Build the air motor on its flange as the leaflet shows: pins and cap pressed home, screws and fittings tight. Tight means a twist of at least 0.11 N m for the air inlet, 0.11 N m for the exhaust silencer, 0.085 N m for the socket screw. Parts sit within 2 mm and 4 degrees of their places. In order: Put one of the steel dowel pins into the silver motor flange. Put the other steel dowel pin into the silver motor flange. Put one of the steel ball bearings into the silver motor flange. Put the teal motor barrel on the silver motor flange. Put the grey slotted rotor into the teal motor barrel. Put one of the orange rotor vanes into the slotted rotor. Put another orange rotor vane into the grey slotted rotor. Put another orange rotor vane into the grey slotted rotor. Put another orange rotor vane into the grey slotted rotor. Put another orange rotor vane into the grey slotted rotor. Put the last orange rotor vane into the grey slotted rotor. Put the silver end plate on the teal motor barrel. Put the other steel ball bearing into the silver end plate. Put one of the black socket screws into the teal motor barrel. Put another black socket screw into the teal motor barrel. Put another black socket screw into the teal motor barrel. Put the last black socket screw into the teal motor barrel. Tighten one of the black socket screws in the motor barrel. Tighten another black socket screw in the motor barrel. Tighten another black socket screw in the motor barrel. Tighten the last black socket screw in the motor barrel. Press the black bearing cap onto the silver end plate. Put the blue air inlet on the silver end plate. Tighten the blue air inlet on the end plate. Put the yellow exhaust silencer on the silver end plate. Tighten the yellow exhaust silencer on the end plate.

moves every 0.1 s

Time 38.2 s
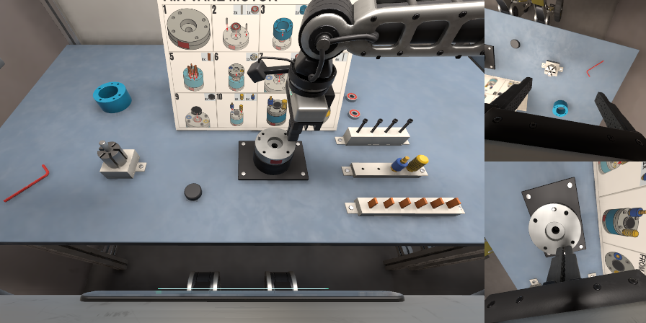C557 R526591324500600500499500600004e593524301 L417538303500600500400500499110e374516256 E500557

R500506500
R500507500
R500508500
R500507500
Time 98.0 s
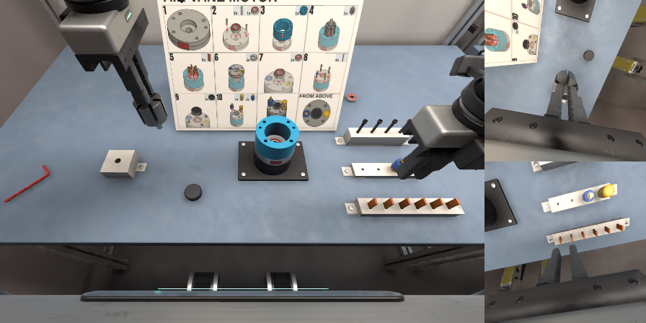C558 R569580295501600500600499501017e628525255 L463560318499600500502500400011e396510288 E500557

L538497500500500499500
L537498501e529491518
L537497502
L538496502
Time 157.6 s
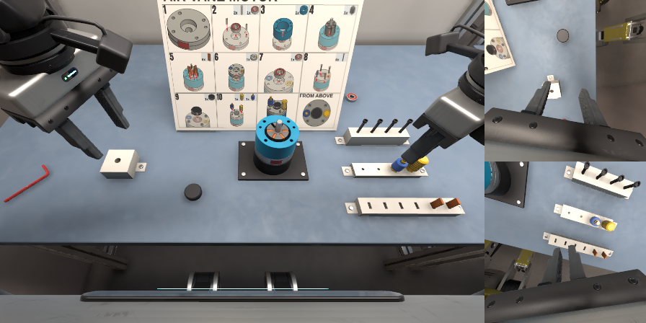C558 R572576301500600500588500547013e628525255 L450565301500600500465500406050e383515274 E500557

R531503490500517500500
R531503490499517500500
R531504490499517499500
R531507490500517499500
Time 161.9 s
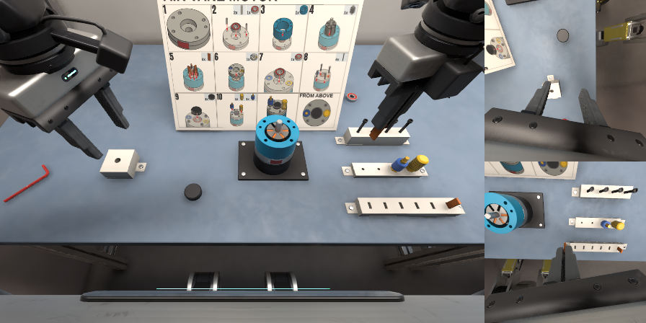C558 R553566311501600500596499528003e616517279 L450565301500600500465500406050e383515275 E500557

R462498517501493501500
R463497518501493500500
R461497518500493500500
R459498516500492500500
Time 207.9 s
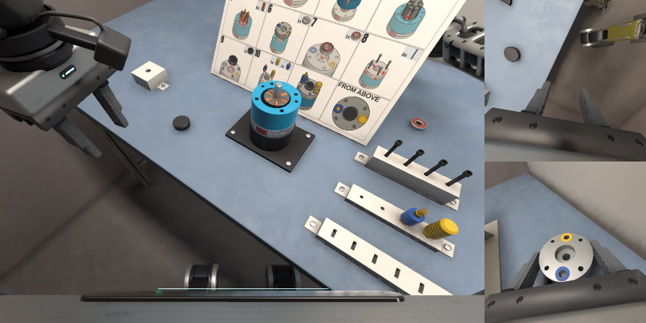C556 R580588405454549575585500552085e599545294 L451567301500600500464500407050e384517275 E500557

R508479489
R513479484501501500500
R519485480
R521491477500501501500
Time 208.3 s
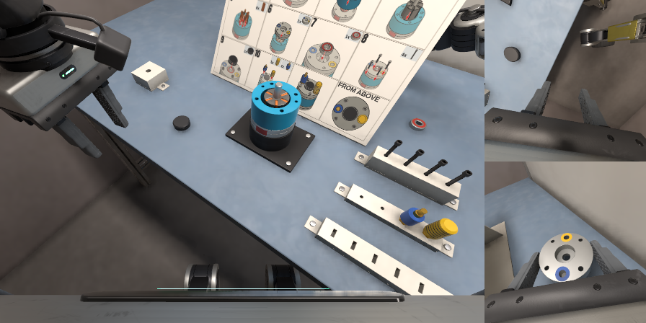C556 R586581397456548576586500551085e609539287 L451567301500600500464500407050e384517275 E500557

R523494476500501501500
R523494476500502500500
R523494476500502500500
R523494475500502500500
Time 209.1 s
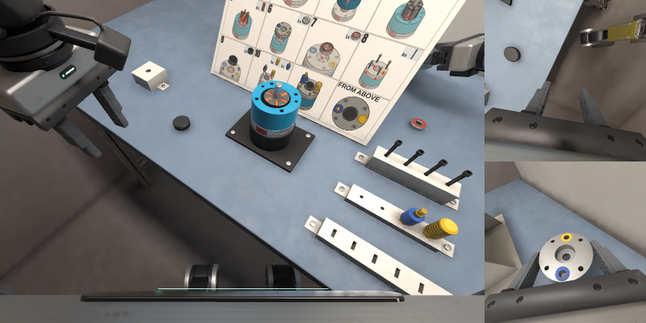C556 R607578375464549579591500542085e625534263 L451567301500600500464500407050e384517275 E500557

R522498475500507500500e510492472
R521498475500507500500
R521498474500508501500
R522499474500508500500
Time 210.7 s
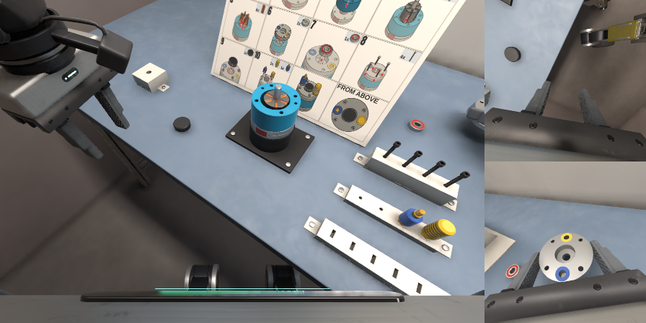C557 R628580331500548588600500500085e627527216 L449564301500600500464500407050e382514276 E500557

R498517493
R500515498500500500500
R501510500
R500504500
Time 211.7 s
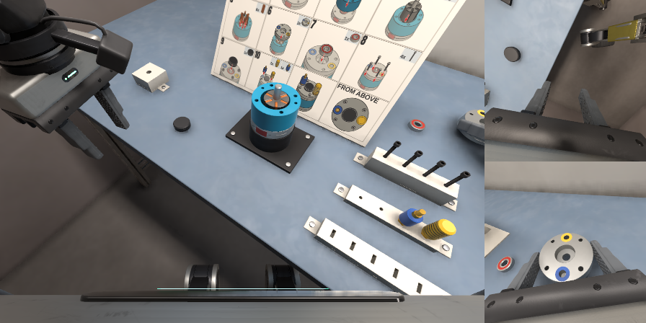C557 R629587330500548587600500500085e627532215 L450564301500600500464500407050e383515275 E500557

R499501499
R499501500
R500501500
R500502500
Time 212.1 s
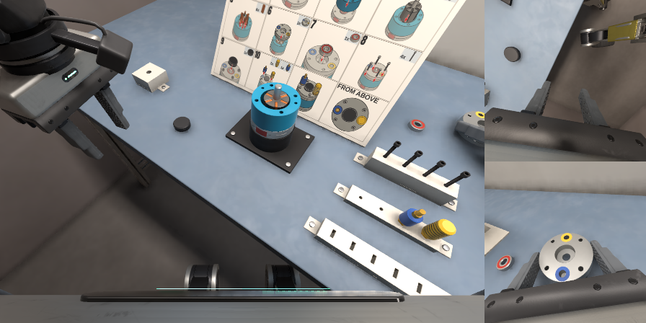C557 R628587330500548588600500499085e626532215 L449564301500600500464500407050e382514276 E500557

R500502500
R500501500
R500501500
R500502500
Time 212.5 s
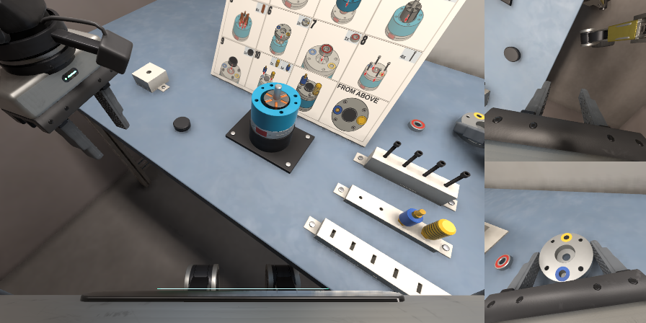C557 R628588330500548587600500500085e626533216 L449564301500600500464500407050e382514276 E500557

hold
R500502500
R500503500
R500499500
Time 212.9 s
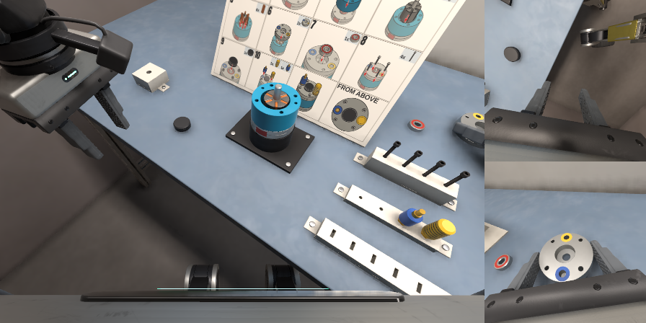C557 R628588330500548588600500500085e626533216 L449564301500600500464500407050e382514276 E500557

hold
hold
hold
hold
hold
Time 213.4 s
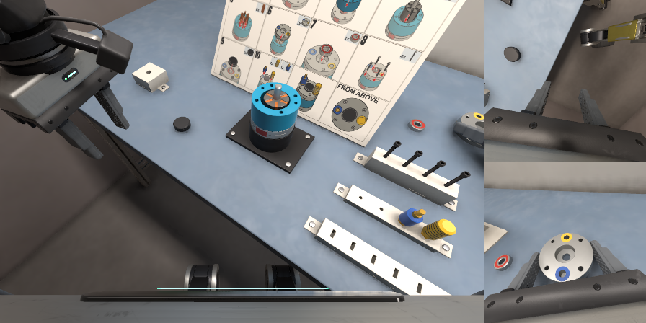C557 R629589330500548588600500500085e627534215 L450564301500600500464500407050e383515275 E500557

R500500500500501500521
hold
hold
hold
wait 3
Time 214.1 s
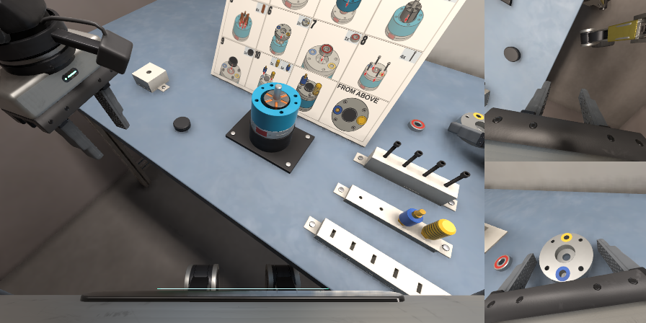C557 R629589330501548588600500499106e627535215 L450564301500600500464500407050e383515275 E500557

R500498499498500500500
R500495499496500500500
R500492499493500500500
R500490499490499500503
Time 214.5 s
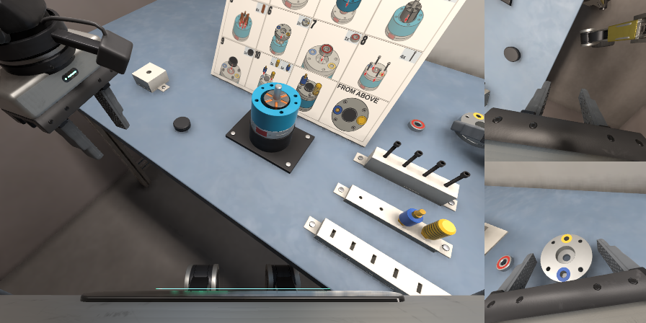C557 R629586330501553585600500499106e628530216 L450564301500600500464500407050e383515275 E500557

R499491499490495500500
R498492499490492500500
R498494499490489499500
R497495499491485499500
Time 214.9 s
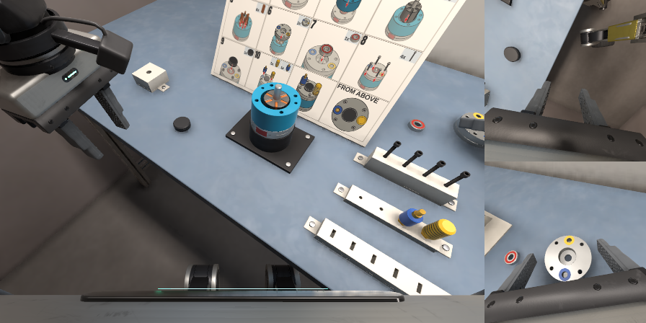C557 R628583329493566575600500510106e629524219 L450564301500600500464500407050e383515275 E500557

R496496500492484499500
R496496499492484498500
R497497499492483498500
R498497499493483497500
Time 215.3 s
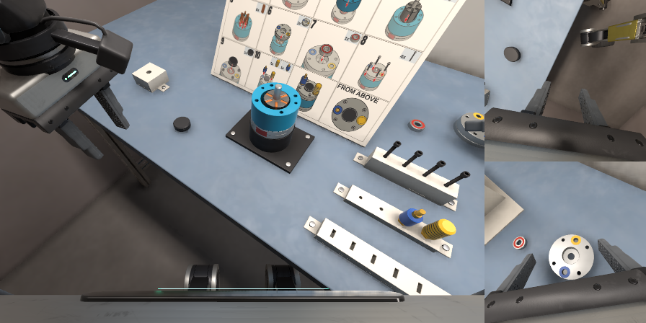C557 R627581329477575562594500534109e630526224 L450564301500600500464500407050e383515275 E500557

R498498499493483497500
R498498499493484496500
R499499499493484496500
R499499499494483496500
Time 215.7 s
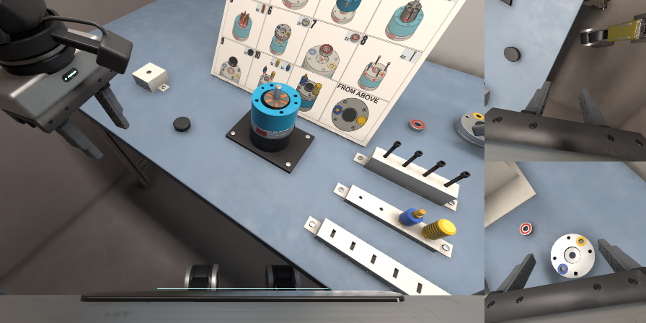C557 R626581328468582547582500557109e630526232 L450564301500600500464500407050e383515275 E500557

R499499499494483495500
R500499499495484495500
R500499499495484495500
R501500499495483494500
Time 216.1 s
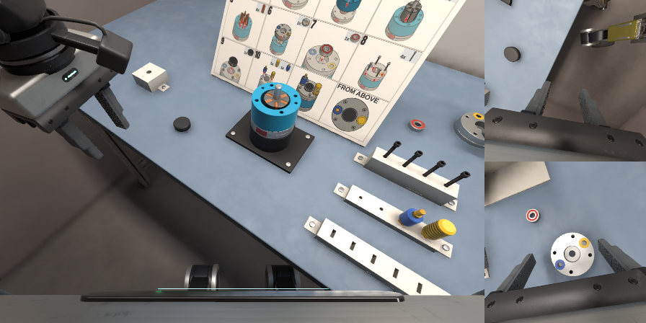C557 R626580327464588531565500576109e630527240 L450564301500600500464500407050e383515275 E500557

R501499500496483494500
R500499499496484494500
R500499499497484494500
R500499499497483494500
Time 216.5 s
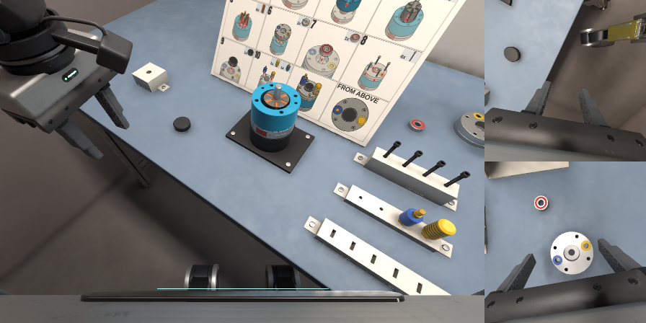C557 R626580327466593517544500590109e629527247 L450564301500600500464500407050e383515275 E500557

R501498499497483493500
R501498499498483493500
R502499499498483493500
R502499499499484493500
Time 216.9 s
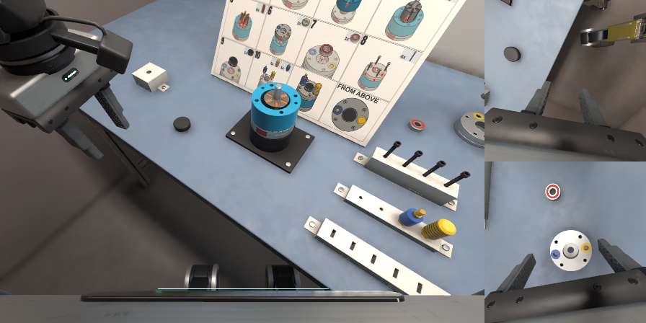C557 R627579327473596505519500598109e628527253 L450564301500600500464500407050e383515275 E500557

R502498500499484493500
R503498500500483493500
R502499501500483493500e498495506 Le500500500
R502499501500483493500
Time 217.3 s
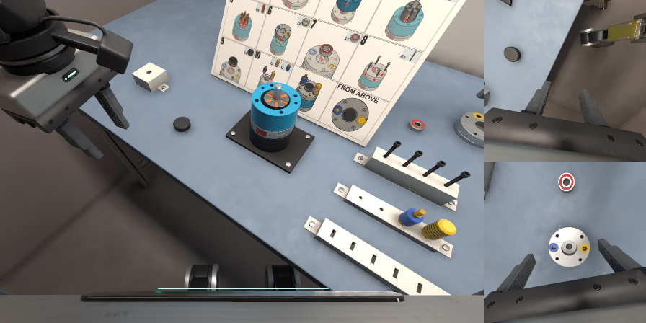C557 R627578327483598499493500600109e628526256 L450564301500600500464500407050e383515275 E500557

R502499501501483493500
R502500501502484493500
R502500502502484493500
R501501502502484494500
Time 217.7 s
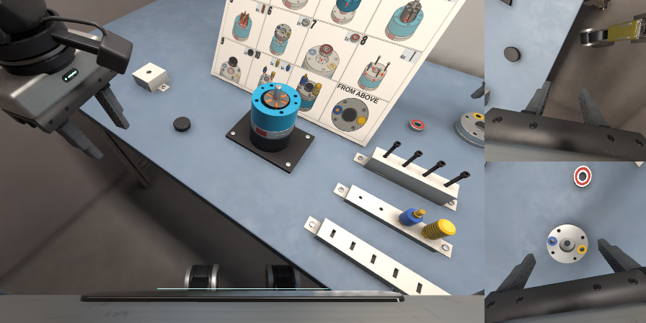C557 R628578327494600498468500595109e626525256 L449564301500600500464500407050e382514276 E500557

R500504502502487495500
R501507501502491496500
R501508500501495498500
R501507500
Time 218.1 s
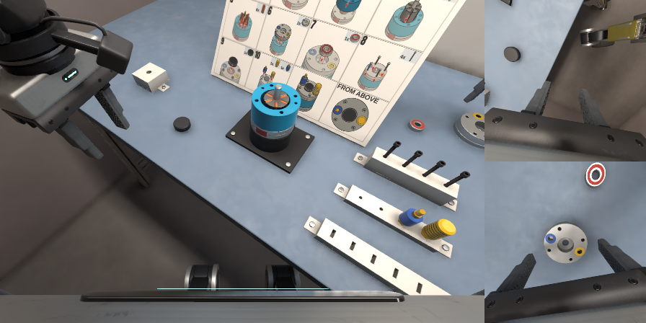C557 R629581328500600500454500589109e628526255 L450564301500600500464500407050e383515275 E500557

R500505501
R500502501500500500500
R500500500
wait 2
R500501500
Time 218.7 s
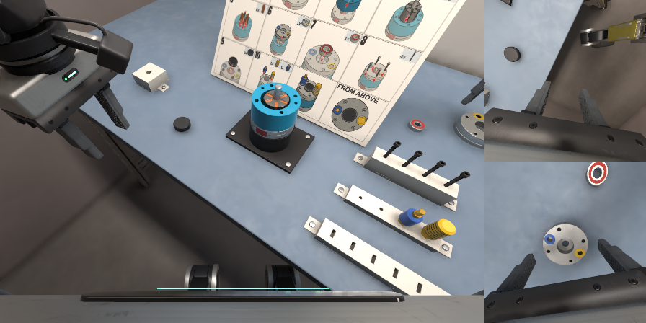C557 R629582328500600500454500589109e628526256 L450564301500600500464500407050e383515275 E500557

R500502500500500500496
R500505499
R500508499500500500494
R500511500
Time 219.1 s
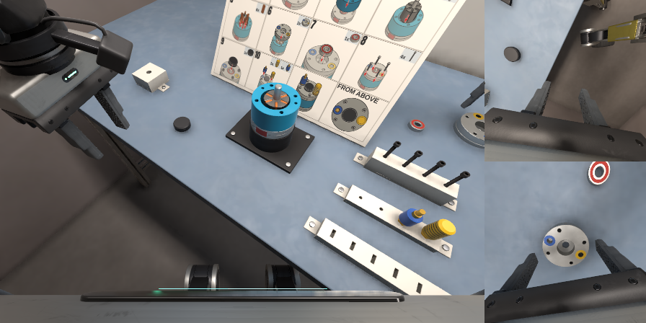C557 R629584328500600500454500589102e628527255 L450564301500600500464500407050e383515275 E500557

R499513500500500500497
R499513500
R500511500
R500508501
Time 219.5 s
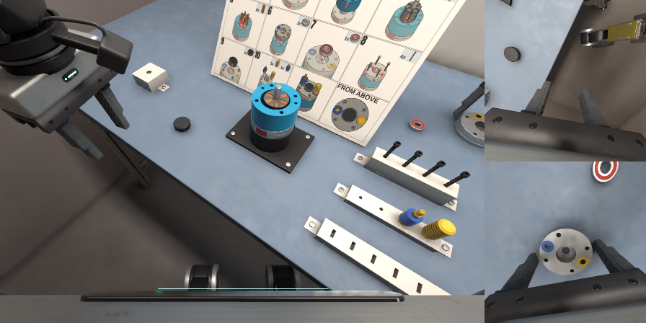C557 R629589328500600500454500589099e628528256 L450564301500600500464500407050e383515275 E500557

R500505500
hold
R500501500
R500500500500499500460
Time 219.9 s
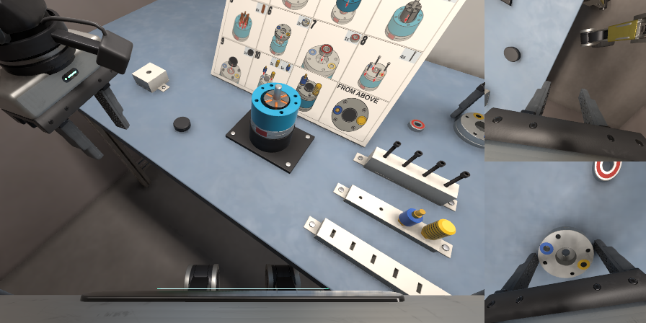C557 R628590328500600500454500589099e627528256 L449564301500600500464500407050e382514276 E500557

R500500500500499500460
R500500500500500500460
R500500500500500500490
R500500500500500500490
R500500500500500500490
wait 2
R500499500 L500499500
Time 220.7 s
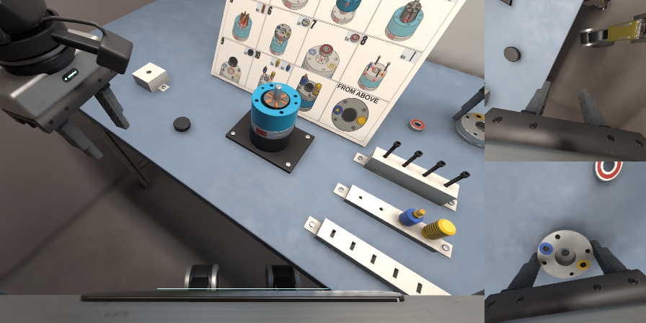C557 R628591328500600500453500588086e627528256 L450564301500600500464500407050e383515275 E500557

R500494500e500493501 L500494500e500494500
R500485500e500484501 L500486500e500485500
R500476501e500478501 L500478500e500479500
R500472501e500478500 L500475500e500478500
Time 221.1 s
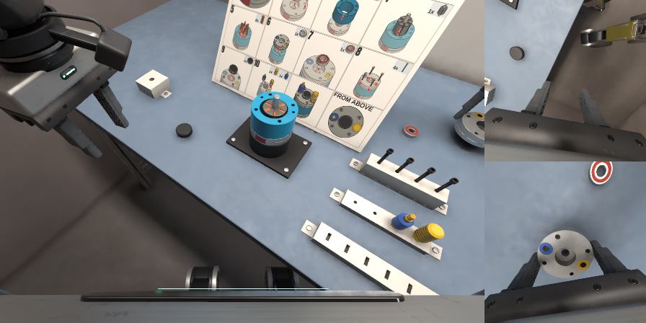C557 R630590325500600500454500589086e628528253 L452563300500600500463500407050e384515275 E500557

R500474500e500480500 L500476500e500479500
R500478499e500480500 L500479500e500480500
R500481500e500481500 L500481500e500481500
R500483500e500482501 L500485500e500482500
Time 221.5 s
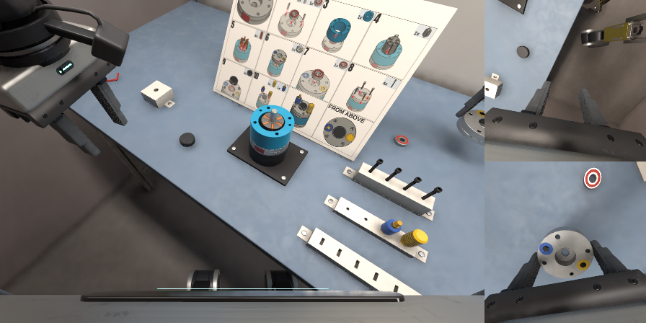C557 R631584329500600500453500588086e630523257 L452557302500600500464500407050e385510276 E500557

R500490500e500485501 L500491500e499486500
hold
hold
hold
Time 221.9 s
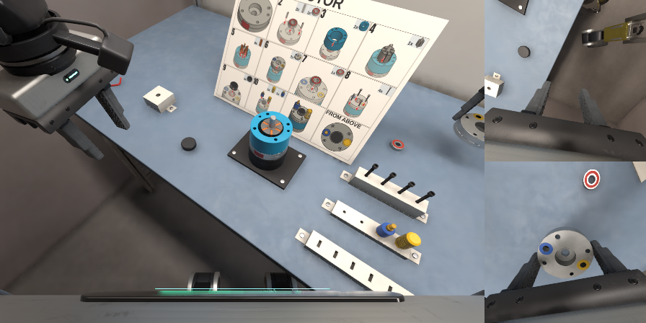C558 R626590325500600500453500588086e625526253 L448563298500600500464500407050e381513272 E500557

hold
R499498500
R498497498500502500500
R496495496500503500500
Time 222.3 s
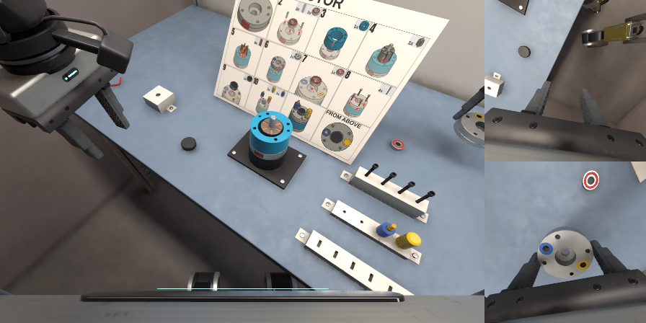C558 R626589324500600500455500589086e625526252 L448563298500600500464500407050e381513272 E500557

R493492494500505500500
R490489491500508500500
R487486486500511500500
R485482483500514500500
